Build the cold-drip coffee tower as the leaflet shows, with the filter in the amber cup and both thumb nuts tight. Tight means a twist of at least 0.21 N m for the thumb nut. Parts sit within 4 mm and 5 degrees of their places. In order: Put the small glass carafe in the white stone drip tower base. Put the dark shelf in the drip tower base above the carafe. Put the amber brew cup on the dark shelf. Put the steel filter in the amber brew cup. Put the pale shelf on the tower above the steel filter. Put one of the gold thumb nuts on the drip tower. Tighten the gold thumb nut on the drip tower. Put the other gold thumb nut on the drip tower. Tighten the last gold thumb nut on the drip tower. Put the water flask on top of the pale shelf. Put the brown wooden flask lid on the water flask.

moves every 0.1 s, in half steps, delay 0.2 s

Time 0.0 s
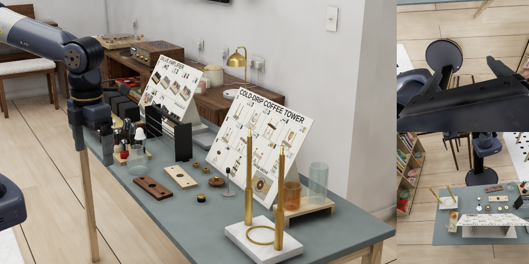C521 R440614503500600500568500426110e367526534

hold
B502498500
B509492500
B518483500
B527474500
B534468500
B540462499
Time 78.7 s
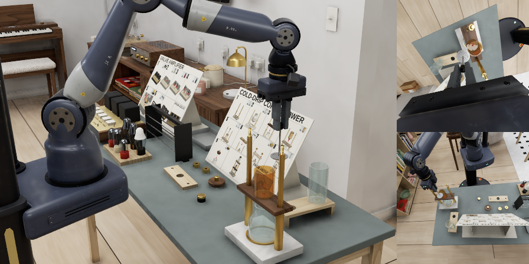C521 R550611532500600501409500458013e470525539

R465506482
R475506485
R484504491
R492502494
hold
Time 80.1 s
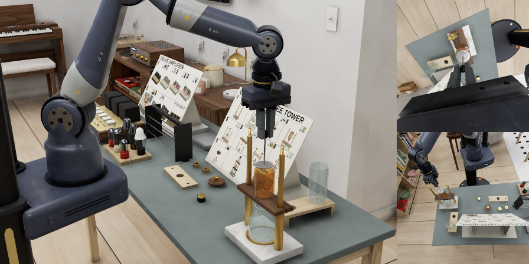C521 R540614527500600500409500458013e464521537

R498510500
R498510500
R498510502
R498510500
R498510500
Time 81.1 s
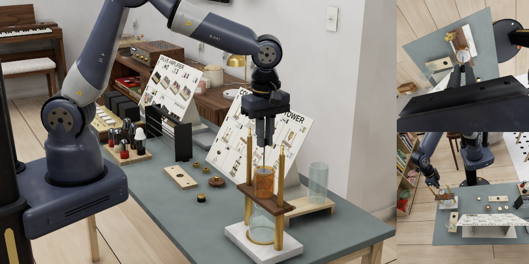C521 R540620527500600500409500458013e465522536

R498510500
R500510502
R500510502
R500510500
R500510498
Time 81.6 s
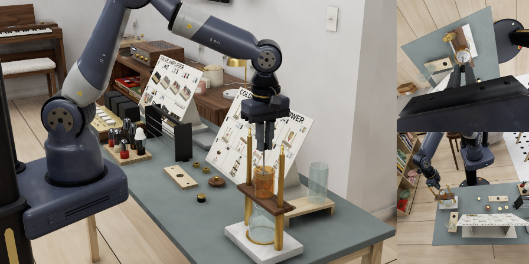C521 R540623527500600500409500458013e467523536

R498510498
R498510500
R498510500
R498510500
R498510500
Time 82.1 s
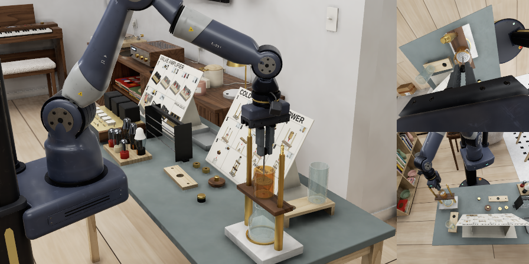C521 R540626527500600501409500458013e468524536

R498510500
R500510500
R500510500
R498508500
R498508500
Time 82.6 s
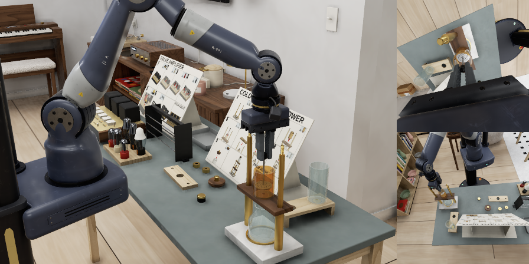C521 R540629527500600500409500458013e469525536

R500510500
R500510500
R498510500
R498510500
R498510500
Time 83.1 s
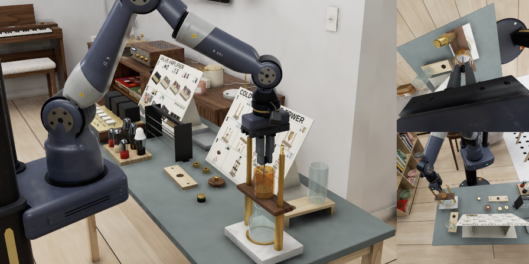C521 R541632527500600500409500458013e471526536

R498510500
R500510500
R498498500
hold
hold
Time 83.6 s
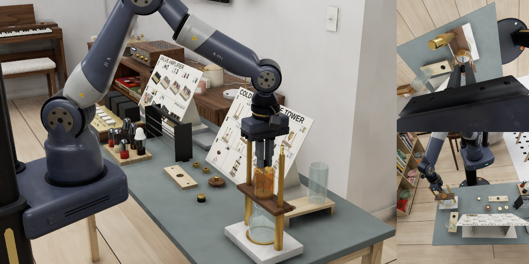C521 R540634527500600500409500458013e472526536

R500500500
hold
hold
R498500500500500500515
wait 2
R500498500
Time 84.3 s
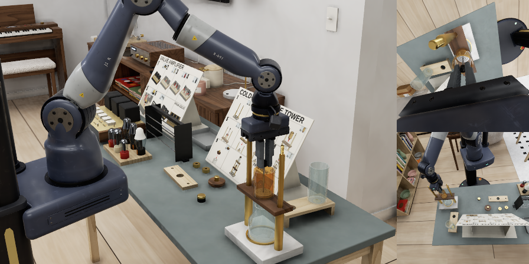C521 R540634527500600500409500458013e472526536

hold
hold
R498498500
R498488498
R498474498500500500503
R498450500
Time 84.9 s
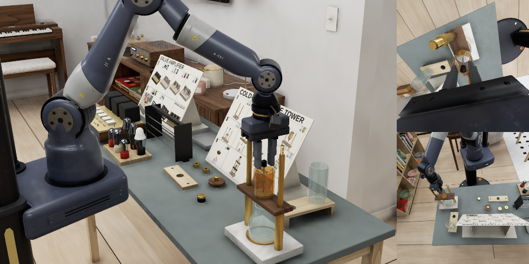C521 R540634527500600500409500458028e472526536

R498428504500500500506
R498410504
R498404506500500500505
R491418520
R484438541500500500508
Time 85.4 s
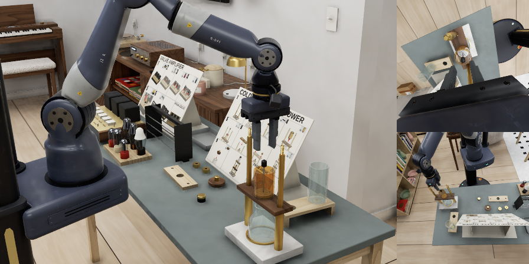C521 R540619527500600500409500458034e465522537

R473466567
R464486588500498500508
R460500594
R464508590500500502506
R462514590
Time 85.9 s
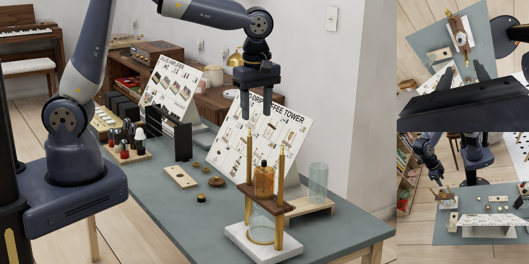C521 R535605541500600500409500458055e455517542

R458520588
R456530580
R454542576502498500503
R453552574
R451556574
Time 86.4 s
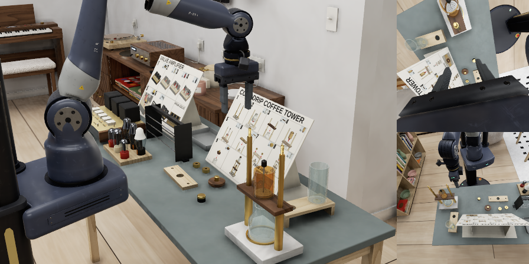C521 R524610565500600500409500458061e450515549

R453560574
R457560572502500500504
R455562572
R451562570
R451562568
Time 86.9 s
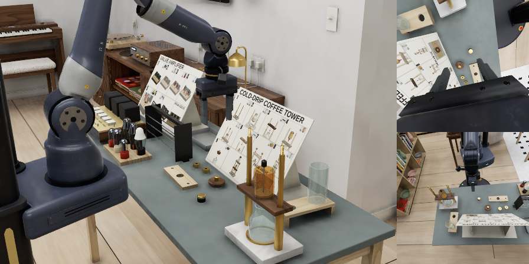C521 R512625585500600500410500457068e450516557

R449564568500500500503
R449562568
R449560566
R451556566
R453554568502500500503
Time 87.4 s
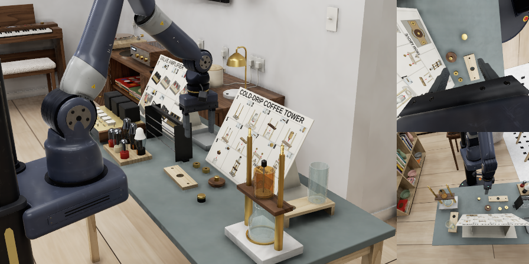C521 R499643605500600500410500457071e454521570

R459560564
R467570556
R474580543
R478586535
R481582527
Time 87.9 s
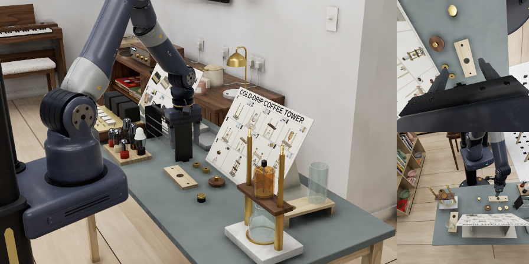C521 R487660622500600500410500457074e457530587

R485572523
R491552514
R494534508
hold
R498502498
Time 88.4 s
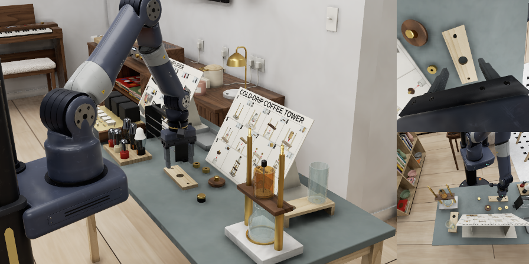C521 R483680630500600500410500457074e461545601

hold
hold
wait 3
R502500498
hold
hold
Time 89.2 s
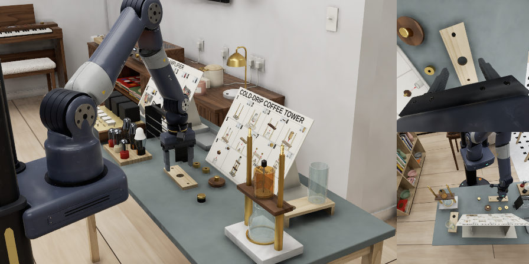C521 R482682630500600500410500457074e461546602

R500498498
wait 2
R500502496
R500508496500500500497
R500520496500500500507
R502528496500500500506
R502530494
